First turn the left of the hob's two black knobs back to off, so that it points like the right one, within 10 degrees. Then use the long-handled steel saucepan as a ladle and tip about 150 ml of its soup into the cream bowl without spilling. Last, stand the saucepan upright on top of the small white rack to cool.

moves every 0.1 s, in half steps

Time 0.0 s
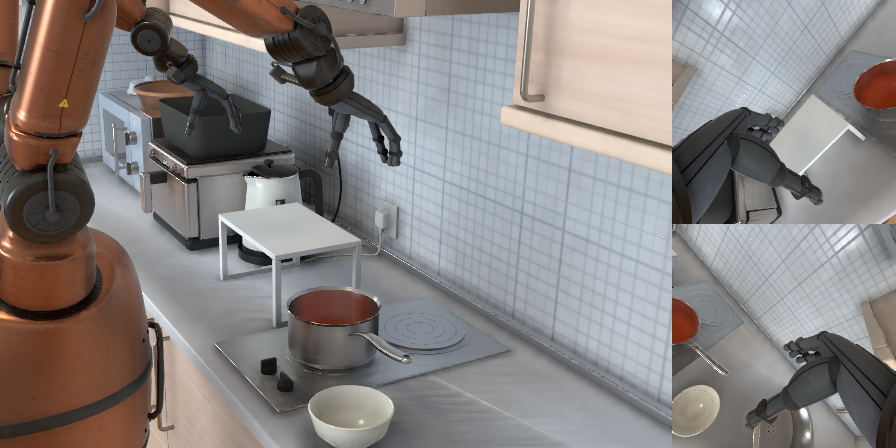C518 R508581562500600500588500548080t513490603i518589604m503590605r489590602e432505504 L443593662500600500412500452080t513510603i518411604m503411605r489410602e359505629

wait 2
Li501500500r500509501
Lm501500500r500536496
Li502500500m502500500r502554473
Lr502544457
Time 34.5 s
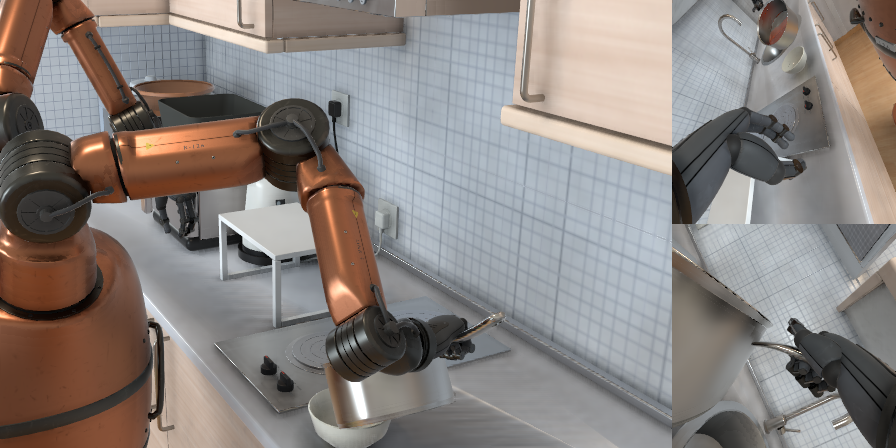C518 R541637511549582529546447571000t545584565i518533555m504534551r490535546e485568533 L426637644500600500414500552024t513479604i520442605m505443605r492466555e366525658

hold
hold
hold
hold
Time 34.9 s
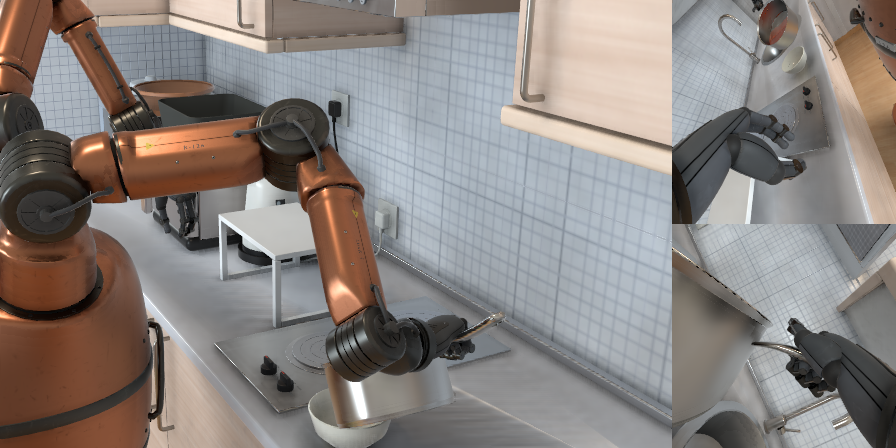C518 R541637511549582529546447571000t545584565i518533555m504534551r490535546e485568533 L426637644500600500414500552024t513479604i520442605m505443605r492466555e366525658

hold
R497494501501500506500
hold
R496492502501500503500
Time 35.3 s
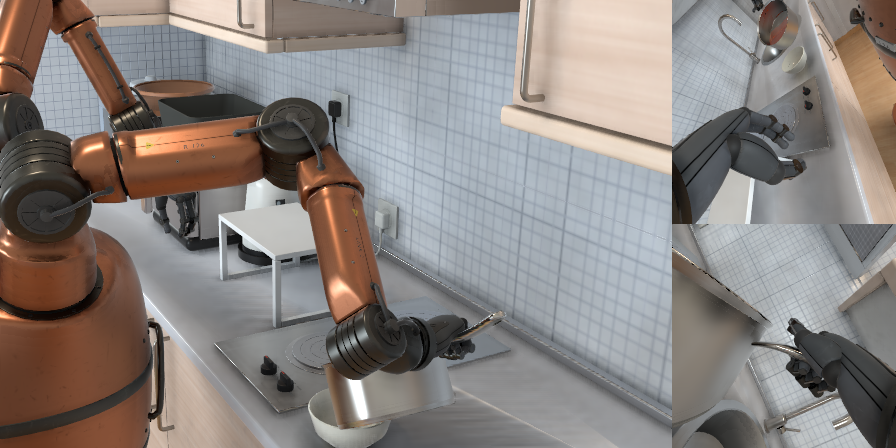C518 R541637511549582528547448572000t545584565i518533555m504534551r490535546e485568534 L426637644500600500414500552024t513479604i520442605m505443605r492466555e366525658

R495492504499500502500
R496490507499500502500
R497490508497498501500
R496490507494498501500
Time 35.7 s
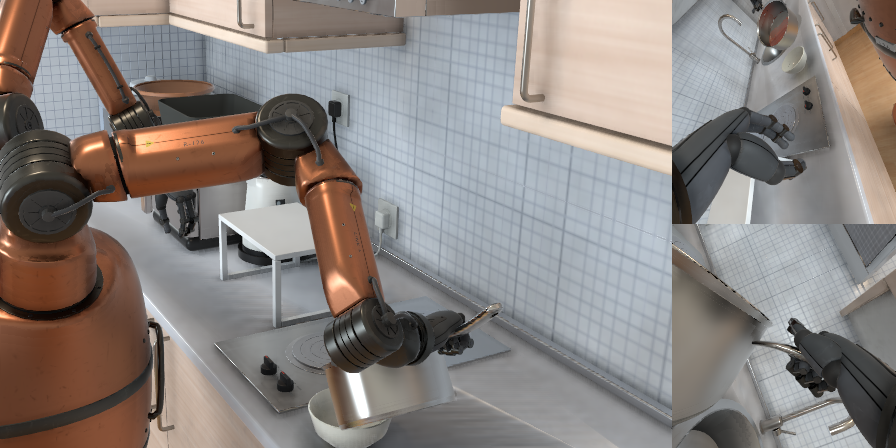C518 R541637513551582525544450574000t545584565i518533555m504534551r490535546e485567536 L426637644500600500414500552024t513479604i520442605m505443605r492466555e366525658

R493492507494500501500
R492492509497500501500
R492492509497500501500
R495492508494500501500
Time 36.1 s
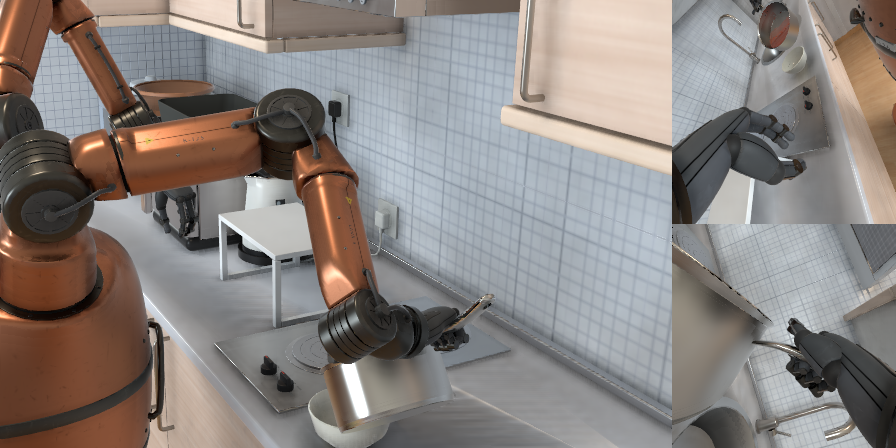C518 R540636514554582520543453577000t545584565i518533555m504534551r490535546e484566540 L426637644500600501414500552024t513479604i520442605m505443605r492466555e366525658

R495492508494500501500
R495492508496500502500
R495492508497500501500
R495494508497500501500
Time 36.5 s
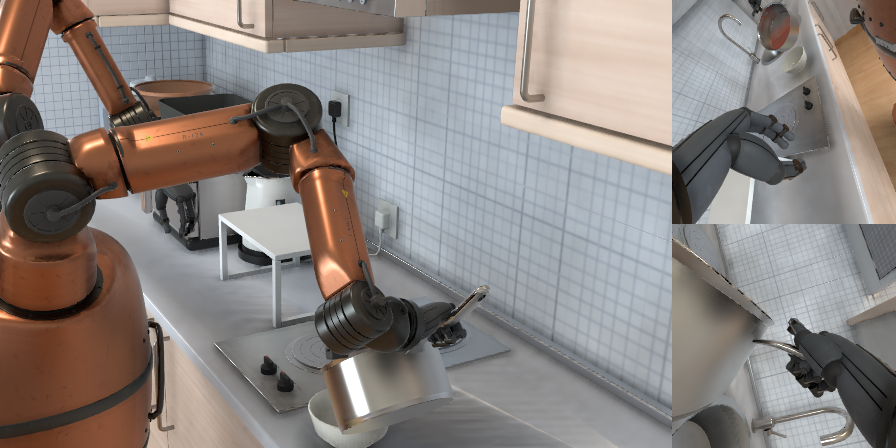C518 R539636516556581515542456580000t545584565i518534554m504535551r490535546e483565543 L426637644500600500414500552024t513479604i520442605m505443605r492466555e366525658

R495494508498500503500
R496492507498500503500
R495492504499500502500
R495492504499500502500
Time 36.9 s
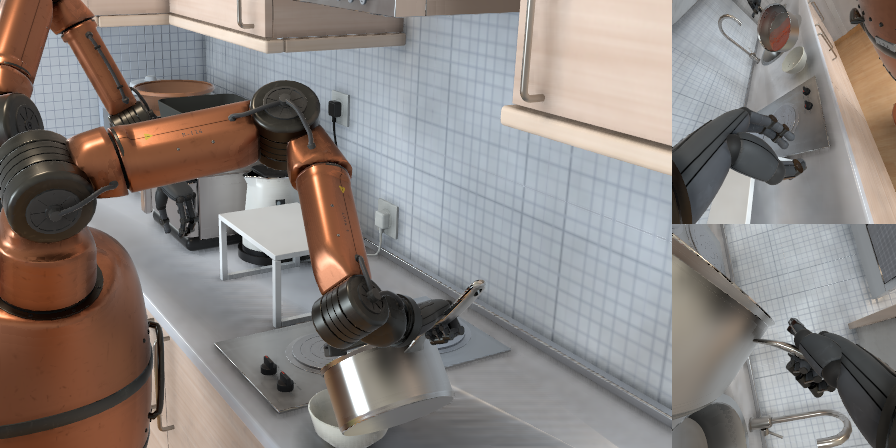C518 R539636517558581512541459581000t545584565i518534554m504535551r490535546e482564546 L426637644500600500414500552024t513479604i520442605m505443605r492466555e366525658

R494492506
R494490506501500503500
R495490504501500503500
R495492504501500503500
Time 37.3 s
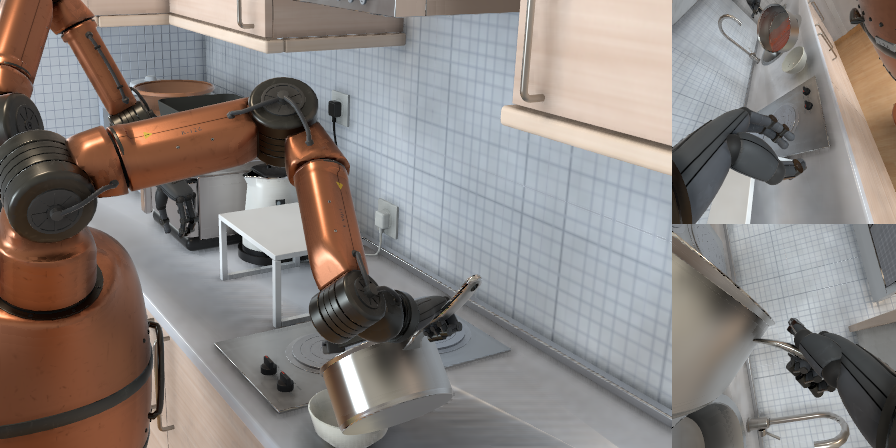C518 R539635518559580510541460582000t545584565i518534554m504535551r490535546e481564547 L426637644500600500414500552024t513479604i520442605m505443605r492466555e366525658

R493492503501500503500
R494492501499500504500
R496490502499500504500
R495492504499500502500
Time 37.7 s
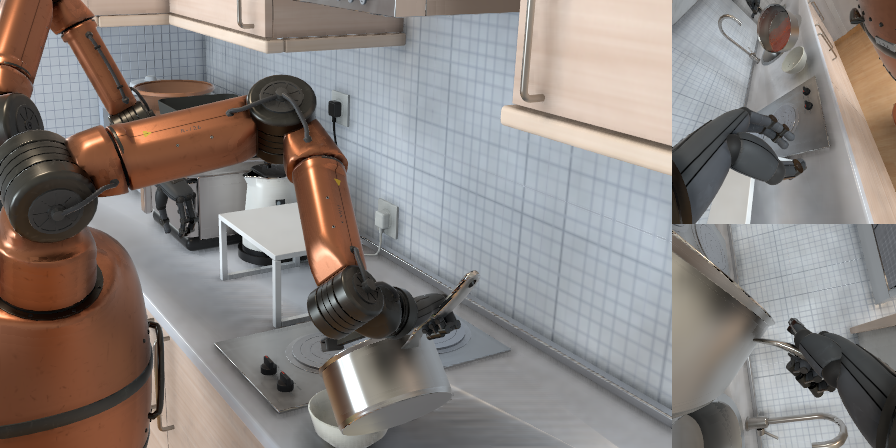C518 R538635519559580508540462583000t545584565i518534554m504535551r490535546e480563549 L426637644500600500414500552024t513479604i520442605m505443605r492466555e366525658

R495492504
R495492504501500503500
R495492504501500503500
R493492503501500503500
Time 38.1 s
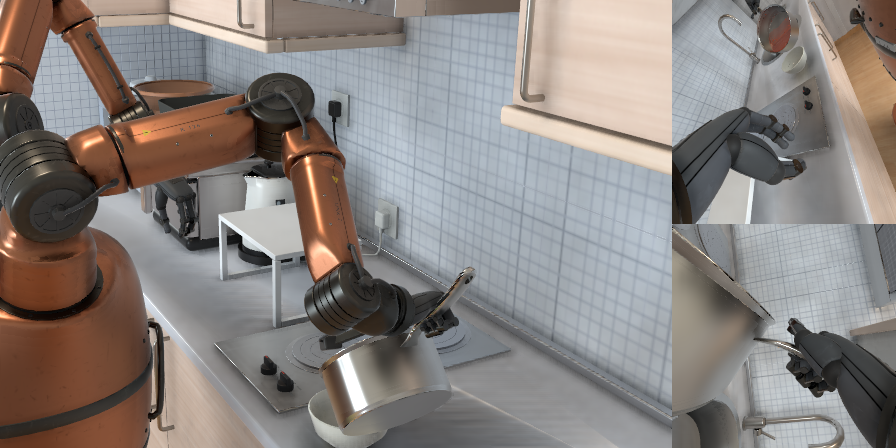C518 R538634519560579506540463584000t545584565i518534554m504535551r490535546e480563550 L426637644500600500414500552024t513479604i520442605m505443605r492466555e366525658

R495492504501500503500
R495492504499500504500
R495492504498500503500
R493492503
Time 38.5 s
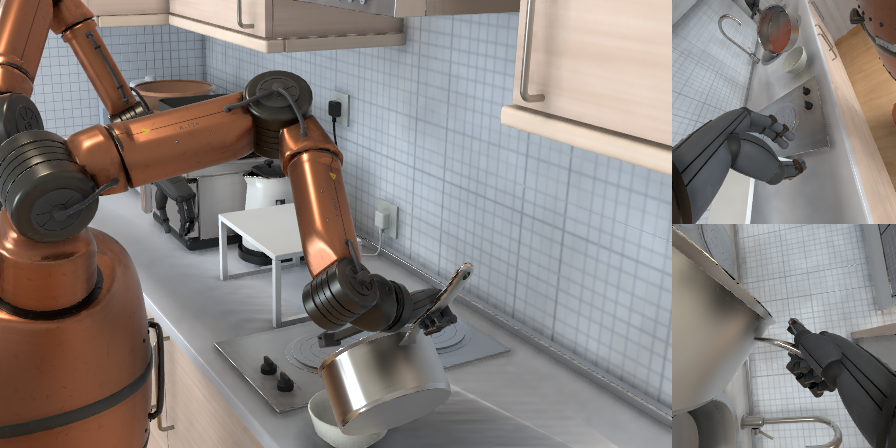C518 R538634520561579504540465585000t545584565i518534554m504535551r490535546e479562552 L426637644500600500414500552024t513479604i520442605m505443605r492466555e366525658

R493492503501500503500
R495492504501500503500
R495492504499500502500
R495492504
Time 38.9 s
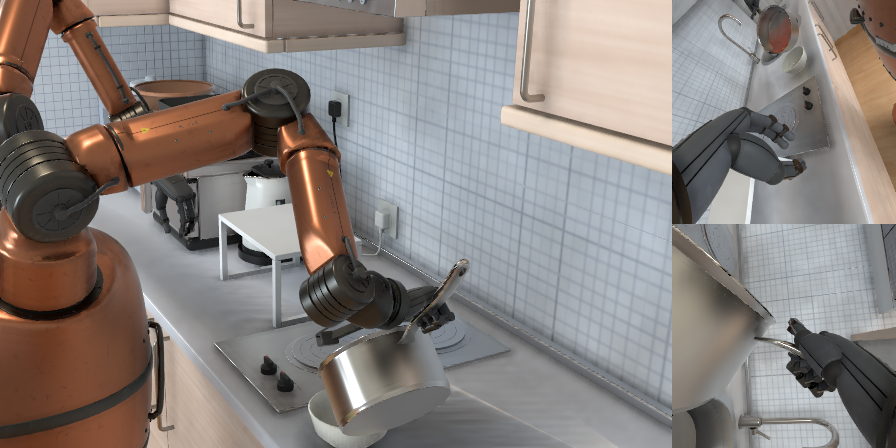C518 R537633521562578502539466586000t545584565i518534554m504535551r490535546e478562553 L426637644500600500414500552024t513479604i520442605m505443605r492466555e366525658

R495492504501500503500
R494490506501500503500
R494490506499500502500
R497490505
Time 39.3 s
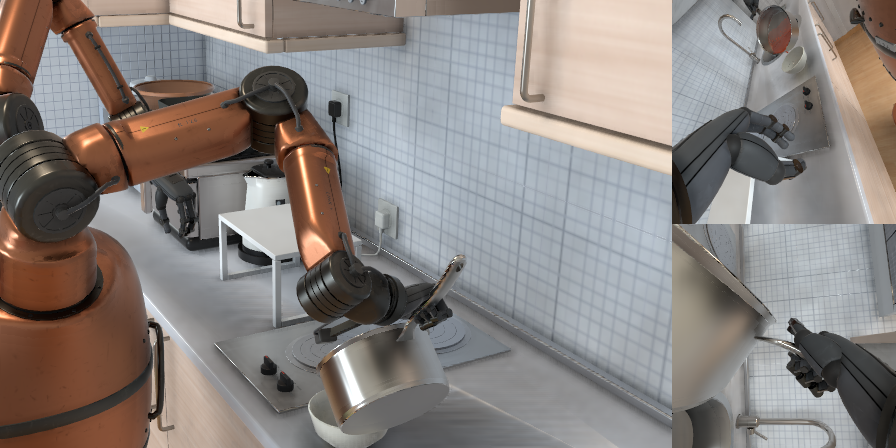C518 R537633522563577501539468586000t545584565i518534554m504535551r490535546e477561555 L426637644500600500414500552024t513479604i520442605m505443605r492466555e366525658

R498492503499500504500t501500500
Rt502499501
R496494502t504499501
Rt505498501
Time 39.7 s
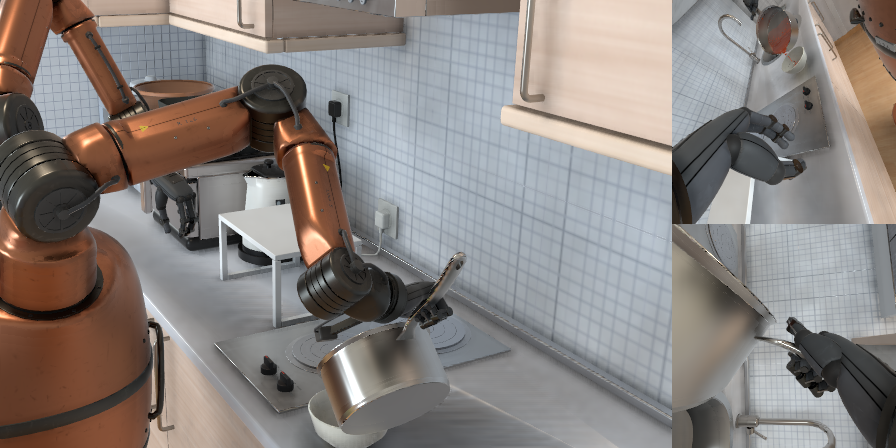C518 R537632522563577500539469587000t549583566i518534554m504535551r490535546e477561556 L426637644500600500414500552024t513479604i520442605m505443605r492466555e366525658

Rt506497501
hold
hold
hold
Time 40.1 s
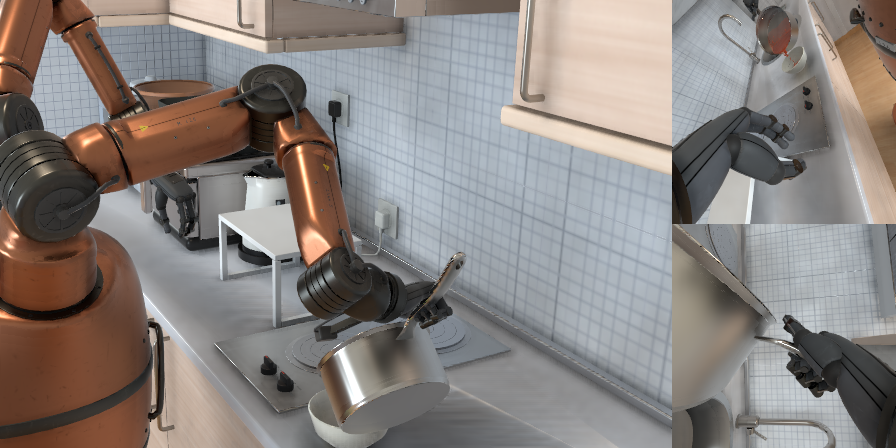C518 R537632522563577500539469587000t553581567i518534554m504535551r490535546e477561556 L426637644500600500414500552024t513479604i520442605m505443605r492466555e366525658

Rt501500500
hold
hold
hold
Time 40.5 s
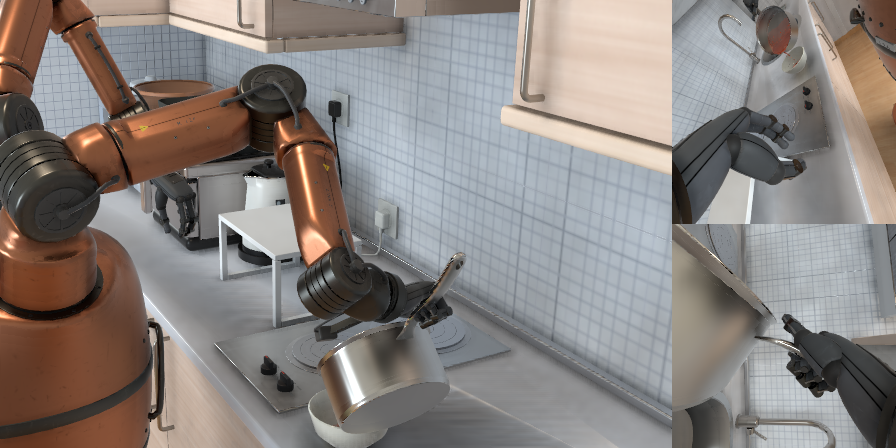C518 R537632522563577500539469587000t554580567i519534554m504535551r490535546e477561556 L426637644500600500414500552024t513479604i520442605m505443605r492466555e366525658

hold
hold
hold
hold
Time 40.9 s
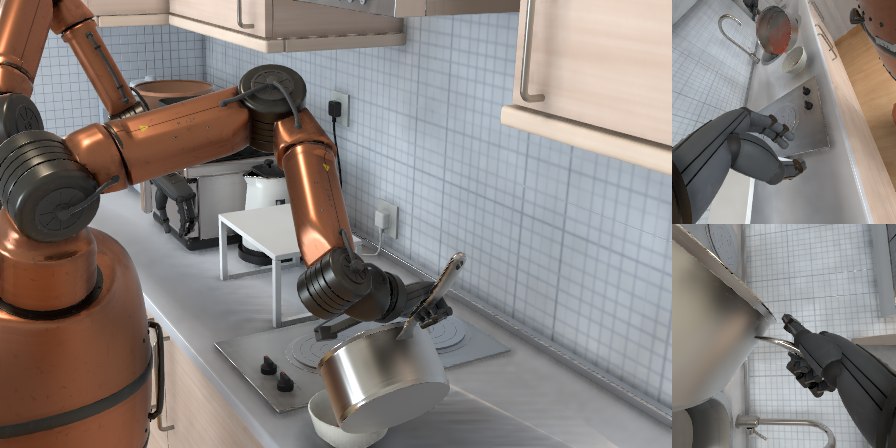C518 R537632522563578500539469587000t554580567i519534554m504535551r490535546e477561556 L426637644500600500414500552024t513479604i520442605m505443605r492466555e366525658

hold
hold
hold
hold
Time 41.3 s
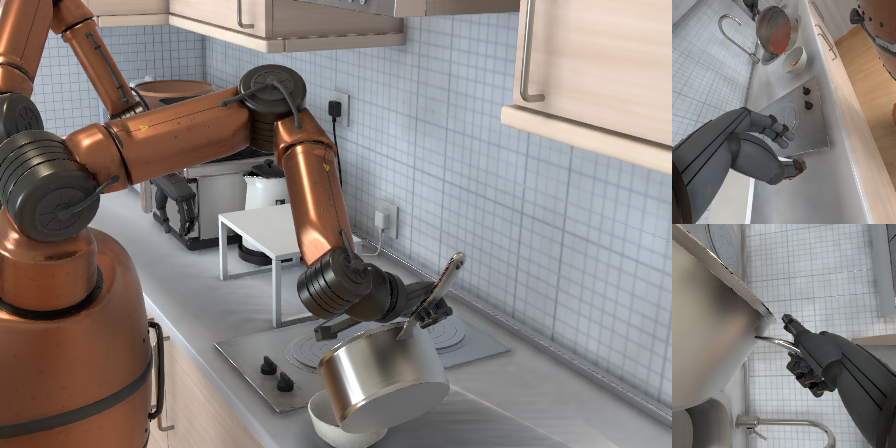C518 R537632522563578500539469587000t554580567i519534554m504535551r490535546e477561556 L426637644500600500414500552024t513479604i520442605m505443605r492466555e366525658

hold
hold
hold
hold
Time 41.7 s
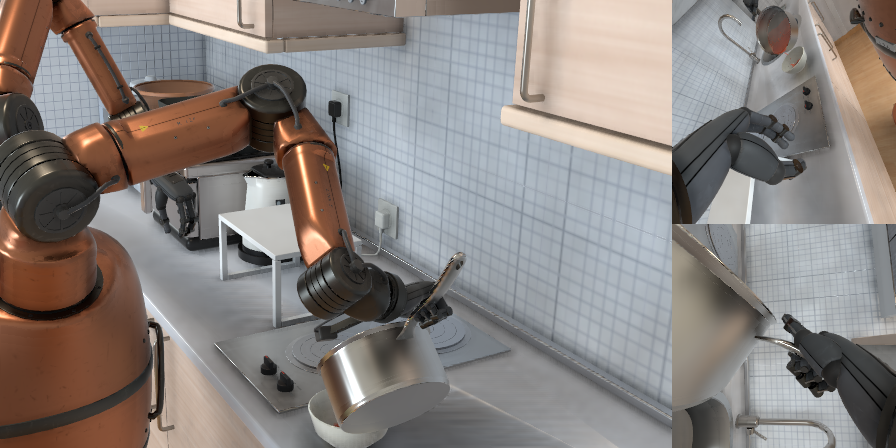C518 R537632522563578500539469587000t554580567i519534554m504535551r490535546e477561556 L426637644500600500414500552024t513479604i520442605m505443605r492466555e366525658

hold
hold
hold
hold
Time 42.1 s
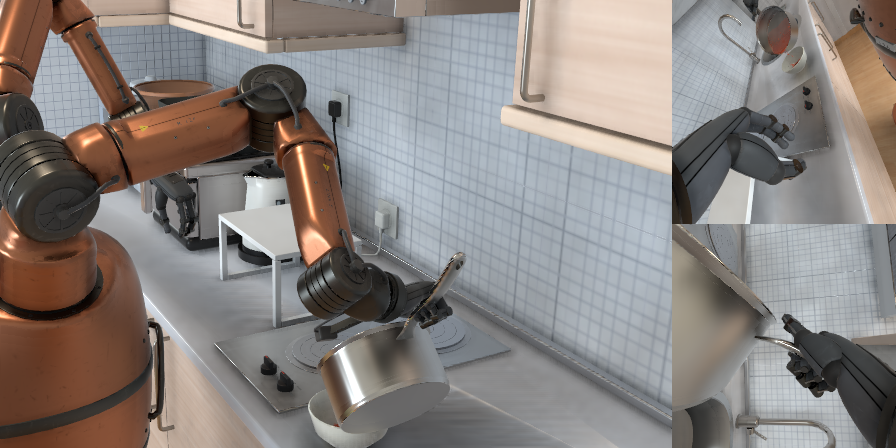C518 R537632522563578500539469587000t554580567i519534554m504535551r490535546e477561556 L426637644500600500414500552024t513479604i520442605m505443605r492466555e366525658

hold
hold
hold
hold
